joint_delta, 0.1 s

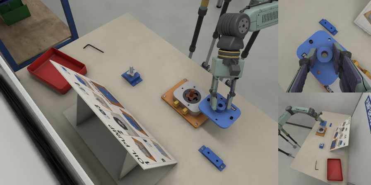R joints -88 103 81 95 -73 -77 122, 730 430 121, 41 44 -80, 73 -68 0, 35. Torso joints 618. Base. Camera 1191 578 766, -36 -45 -82, -78 63 -1

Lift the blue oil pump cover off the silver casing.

R492471525464523541539485
